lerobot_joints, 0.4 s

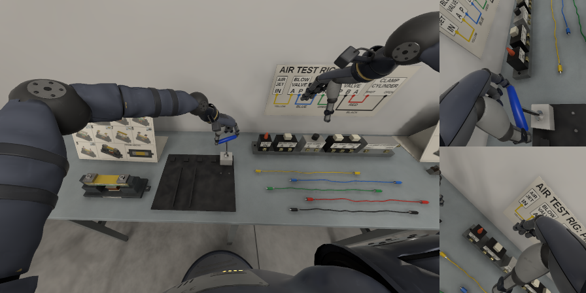R joints 3 111 11 117 95 -60 34, 468 -381 356, 0 0 -100, 100 0 0, 96, tips 15 -12 123, 21 106 124, 4 106 125, -13 107 122, -28 104 102. L joints 102 4 -119 74 125 -31 -21, 563 -124 165, 1 -2 -100, -28 96 -2, 58, tips 15 3 125, 15 -95 126, 7 -45 63, -10 -43 56, -22 -42 51. Torso joints 765. Base. Camera 128 -14 618, 65 -12 -75, -18 -98 0
{"right_j1.pos": 2.6, "right_j2.pos": 111.5, "right_j3.pos": 11.0, "right_j4.pos": 117.2, "right_j5.pos": 95.5, "right_j6.pos": -60.0, "right_j7.pos": 34.2, "right_grip.pos": 100, "right_thumb_x.pos": 15.0, "right_thumb_y.pos": -12.1, "right_thumb_z.pos": 123.1, "right_index_x.pos": 21.1, "right_index_y.pos": 105.7, "right_index_z.pos": 124.2, "right_middle_x.pos": 4.0, "right_middle_y.pos": 106.3, "right_middle_z.pos": 125.3, "right_ring_x.pos": -12.5, "right_ring_y.pos": 106.7, "right_ring_z.pos": 121.6, "right_little_x.pos": -28.1, "right_little_y.pos": 104.4, "right_little_z.pos": 102.2, "left_j1.pos": 102.3, "left_j2.pos": 4.1, "left_j3.pos": -119.0, "left_j4.pos": 73.7, "left_j5.pos": 125.0, "left_j6.pos": -30.6, "left_j7.pos": -21.0, "left_grip.pos": 60, "left_thumb_x.pos": 15.3, "left_thumb_y.pos": 2.8, "left_thumb_z.pos": 124.7, "left_index_x.pos": 15.0, "left_index_y.pos": -95.5, "left_index_z.pos": 125.5, "left_middle_x.pos": 6.5, "left_middle_y.pos": -45.1, "left_middle_z.pos": 63.0, "left_ring_x.pos": -10.2, "left_ring_y.pos": -42.9, "left_ring_z.pos": 56.0, "left_little_x.pos": -22.0, "left_little_y.pos": -42.0, "left_little_z.pos": 50.6, "t1.pos": 764.9, "forward.pos": 0.0, "left.pos": 0.0, "turn_left.pos": 0.0}

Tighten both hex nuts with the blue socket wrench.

{"right_j1.pos": 2.3, "right_j2.pos": 111.5, "right_j3.pos": 11.1, "right_j4.pos": 117.1, "right_j5.pos": 95.5, "right_j6.pos": -59.8, "right_j7.pos": 34.2, "right_grip.pos": 100, "right_thumb_x.pos": 14.9, "right_thumb_y.pos": -12.0, "right_thumb_z.pos": 123.1, "right_index_x.pos": 21.1, "right_index_y.pos": 105.6, "right_index_z.pos": 124.2, "right_middle_x.pos": 3.9, "right_middle_y.pos": 106.3, "right_middle_z.pos": 125.3, "right_ring_x.pos": -12.6, "right_ring_y.pos": 106.7, "right_ring_z.pos": 121.6, "right_little_x.pos": -28.2, "right_little_y.pos": 104.3, "right_little_z.pos": 102.2, "left_j1.pos": 98.5, "left_j2.pos": 4.8, "left_j3.pos": -114.7, "left_j4.pos": 70.7, "left_j5.pos": 125.9, "left_j6.pos": -34.9, "left_j7.pos": -29.5, "left_grip.pos": 45, "left_thumb_x.pos": 16.6, "left_thumb_y.pos": -40.2, "left_thumb_z.pos": 121.7, "left_index_x.pos": 18.2, "left_index_y.pos": -51.9, "left_index_z.pos": 121.4, "left_middle_x.pos": 6.5, "left_middle_y.pos": -44.6, "left_middle_z.pos": 63.0, "left_ring_x.pos": -10.6, "left_ring_y.pos": -42.4, "left_ring_z.pos": 55.7, "left_little_x.pos": -21.4, "left_little_y.pos": -41.6, "left_little_z.pos": 51.0, "t1.pos": 764.9, "forward.pos": 0.0, "left.pos": 0.0, "turn_left.pos": 0.0}
